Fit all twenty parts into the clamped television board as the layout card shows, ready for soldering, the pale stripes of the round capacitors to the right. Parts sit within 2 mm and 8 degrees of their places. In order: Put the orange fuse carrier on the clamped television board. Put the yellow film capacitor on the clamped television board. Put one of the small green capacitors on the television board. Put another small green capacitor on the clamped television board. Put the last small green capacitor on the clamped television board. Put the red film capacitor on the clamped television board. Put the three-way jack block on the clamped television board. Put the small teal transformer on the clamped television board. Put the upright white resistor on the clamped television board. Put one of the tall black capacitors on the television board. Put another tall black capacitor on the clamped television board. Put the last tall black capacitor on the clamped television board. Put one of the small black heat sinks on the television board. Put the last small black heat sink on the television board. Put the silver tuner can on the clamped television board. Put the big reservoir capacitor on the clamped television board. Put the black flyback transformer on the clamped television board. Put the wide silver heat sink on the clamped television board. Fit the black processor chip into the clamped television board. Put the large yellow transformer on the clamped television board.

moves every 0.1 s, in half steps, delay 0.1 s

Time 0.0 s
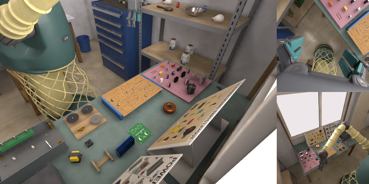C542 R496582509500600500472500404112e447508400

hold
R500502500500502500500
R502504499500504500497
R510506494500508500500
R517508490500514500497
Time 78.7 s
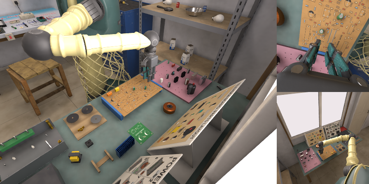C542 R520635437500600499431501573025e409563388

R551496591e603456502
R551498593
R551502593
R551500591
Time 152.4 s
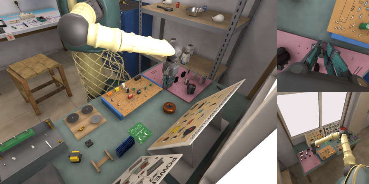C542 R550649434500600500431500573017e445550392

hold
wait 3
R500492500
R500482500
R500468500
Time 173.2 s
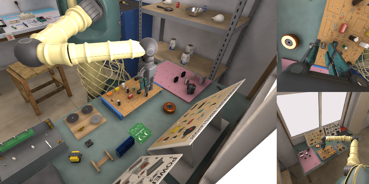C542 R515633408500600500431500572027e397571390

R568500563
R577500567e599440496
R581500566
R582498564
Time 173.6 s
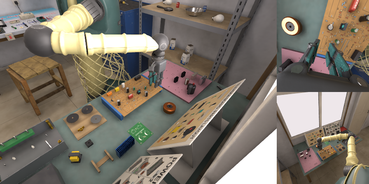C542 R530633420499600499431500572030e416558388

R582494564
R581494568501500498504
R581496566
R580498562e597472523
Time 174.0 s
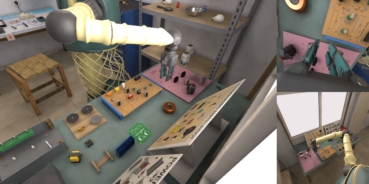C542 R547632434499600499431500572034e439546391

R568502552
R554506544
R537512531
R525518522501502498503
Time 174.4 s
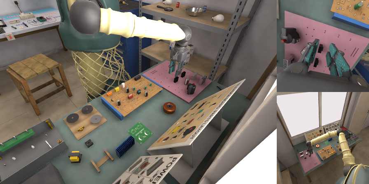C542 R562633446499600499431500572034e458540397

R515530513501502498503
R510538507501500498495
R505534504
R501524502
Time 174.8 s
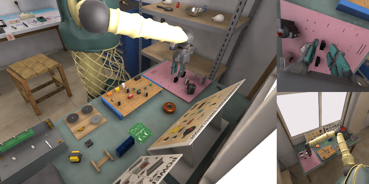C542 R566639449499600499431500573032e465541399

R499510502
hold
hold
hold
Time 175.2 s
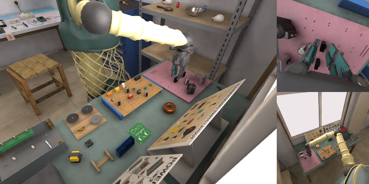C542 R566642449500600499431500573032e466542399

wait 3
R499502502500500500503
R499508502500500500494
R499512502
R500514500500500500490
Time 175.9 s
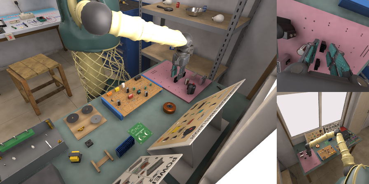C542 R566644450500600500431500573027e466543399

R500512500
R500510500
hold
hold
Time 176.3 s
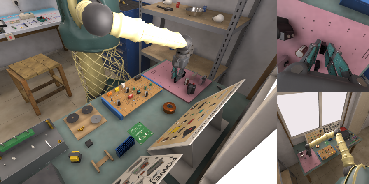C542 R566646449500600500431500573024e467544399

R499498502500500500484
hold
hold
hold
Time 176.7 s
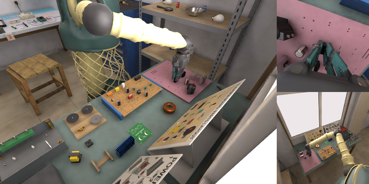C542 R566646450500600500431500573014e467544399

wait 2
R500492500
R500482500
R499466502
R499452504
R497438503
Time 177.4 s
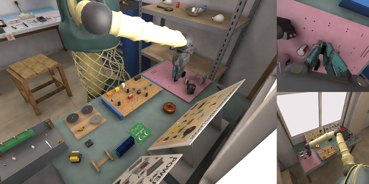C542 R566643449500600500431500573014e465542399

R492434498
R482444489
R470460481
R456478471
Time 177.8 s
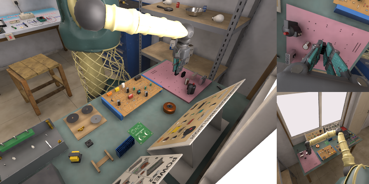C542 R564630449500600500431500573014e460538398

R442490463e426524475
R427496455
R416498450
R415498447
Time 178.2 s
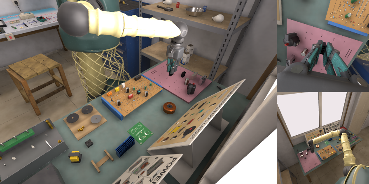C542 R552627441500600500431500573014e444543393

R413498447
R413500447
R413500447
R413502447
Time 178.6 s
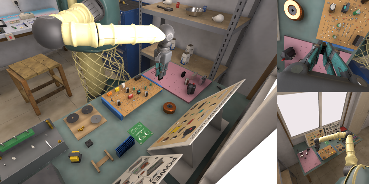C542 R533626429500600500431500573014e420554389

R413502449
R413500447
R414498445
R412498444
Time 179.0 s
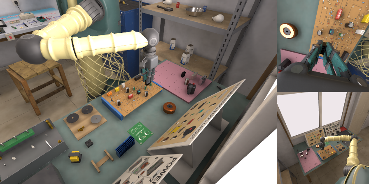C542 R514627417501600500431500573014e397571390

R413498447e412574532
R418500450
R426500454
R440502462
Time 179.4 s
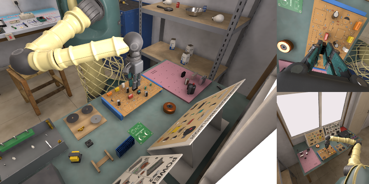C542 R496626405501600500431500573014e377588397

R452504472
R467510483
R478518488
R488530492
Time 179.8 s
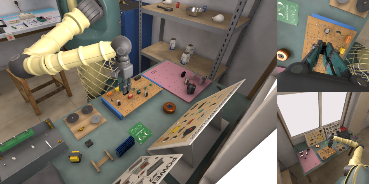C542 R485628399500600500431500573014e368596402

R493538496
R498534499
R500522500
R499510502
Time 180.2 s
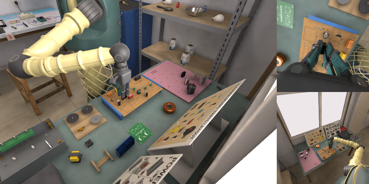C542 R483635397499600500431500573014e365598404

hold
hold
hold
hold
hold
